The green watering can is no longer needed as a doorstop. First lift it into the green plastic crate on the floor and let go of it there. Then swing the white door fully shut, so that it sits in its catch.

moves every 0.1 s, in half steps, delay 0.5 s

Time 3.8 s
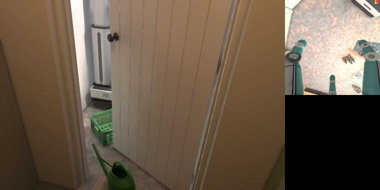C530 R637612710500600500524500597142t500418647i571541647m429541647e616550724

hold
R501500497501502497500t500504500i497498500m503498500
R502500493502504493500t500507500i494497500m506497500
R502498487502506487500t500510500i491495500m509495500
R502498479502508480500t500510500i491495500m509495500
R498494469502512474500t500509500i491495500m509495500
R494490460503516470500t500507500i491495500m509495500
R482486451500518466500t500505500i491495500m509495500
R469482443498520467500t500505500i491495500m509495500
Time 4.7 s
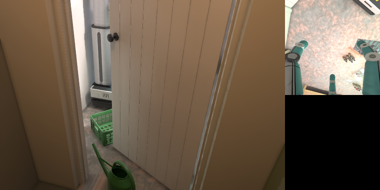C530 R637612709503600501526499597137t500424647i566538647m434538647e615550723

R451478438496524468500t500506500i491495500m509495500
R434476431493524471500t500507500i491494500m509495500
R422476433490524476500t500508500i490494500m510494500
R414478435488524481500t500508500i490494500m510494500
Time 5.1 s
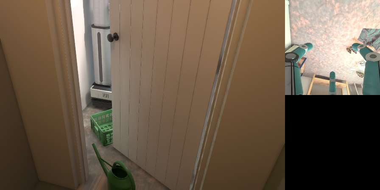C530 R637610702522597501534491593112t500435647i555532647m445532647e605550718

R406482442487522485500t500508500i490494500m510494500
R401484446486520488500t500508500i496498500m504497500
R401486452485518492500t500508500i495497500m505497500
R398488457486516496500t500509500
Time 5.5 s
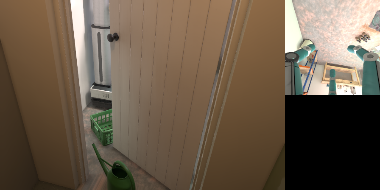C530 R626606687543590492547485587091t500442647i544526647m456526647e585550711

R397490461485516499500t500501499i498499499m502499499
R394490465485516500500t500510498i487492496m513492496
R394490471486516502500t500502500i499500500m501500500
R391492474487516504500t500504501
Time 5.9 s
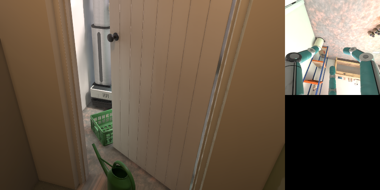C530 R606602675550583476559487580070t500452647i535520647m465520647e562550709

R392492478487516504500t500501501
R391492480487514506500
R390494485488514508500
R389494489488514508500
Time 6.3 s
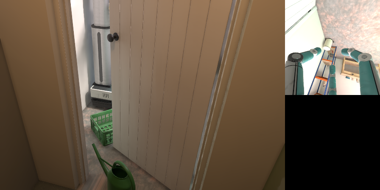C530 R584599666548579462567495574053t500461646i528516645m472516645e543550710

R390494491488514510500
R391494493488514510500
R389494495490516509500
R389494500491516511500
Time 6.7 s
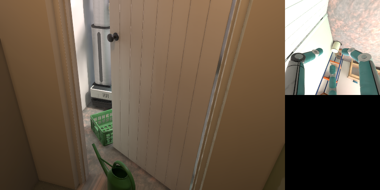C530 R563598661541577451574502567057t500462647i531518647m469518647e525550713

R389496502492514513500
R390496504492514513500
R390494504494516513500
R391494506493516511500
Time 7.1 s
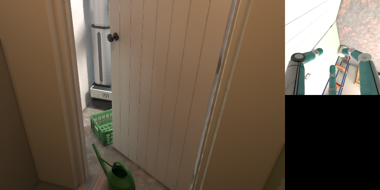C530 R536596659530574440580514558057t500463647i531518647m468519647e510550718

R391494507495516512500
R390496510495518512500
R390496510497518511500
R390494510497518509500
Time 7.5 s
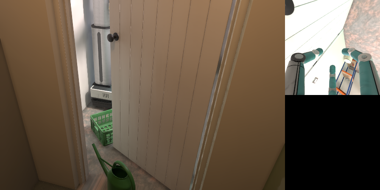C530 R511595659517573433584524548057t500463647i531518647m468519647e495550723

R389494508497520509500
R391496506498522507500
R391498501499522504500
R389498495501522502500
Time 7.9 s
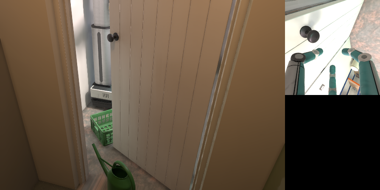C530 R487594660503571430587532536057t500463647i531519647m468519647e483550728

R389500487499524498500
R392502478499524496500
R396504464499524492500
R402504449500524485500
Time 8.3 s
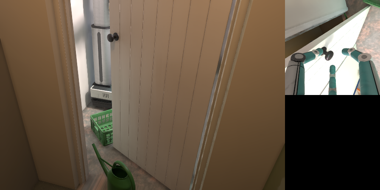C530 R463593662489569429590537523057t500463647i531518647m468519647e470550731

R412506434498522482500
R422506420498518480500
R435504409497514478500
R446504402497512476500
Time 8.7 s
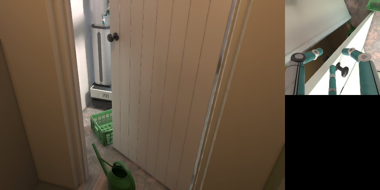C530 R439593658479570431593535508057t500463647i531518647m468519647e456550727

R456502396497508478500
R468500393497504478500
R477500390496502480500
R486498389496500482500
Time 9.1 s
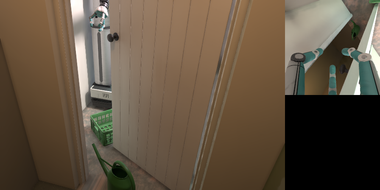C530 R421595643479572434597522493057t500463647i531518647m468519647e441550711

R494498389496496482500
R502496388497494484500
R509496390496492487500
R518496391496490489500
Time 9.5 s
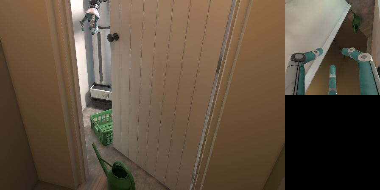C530 R413595620488573433599504488057t500463647i531518647m468519647e428550689

R521498401497490490500
R524498412498490494500
R521496434499492496500
R516496457499494498500
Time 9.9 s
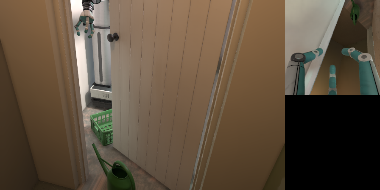C530 R412595599498573432599493490057t500463647i531518647m468519647e420550666

R508498479499496498500
hold
hold
hold
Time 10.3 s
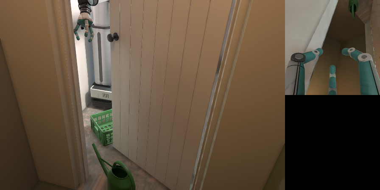C530 R417595576509572431599486498057t500463647i531519647m468519647e418551645

hold
R500506500e500508500
R500514500e500514500
R500522500e500522500
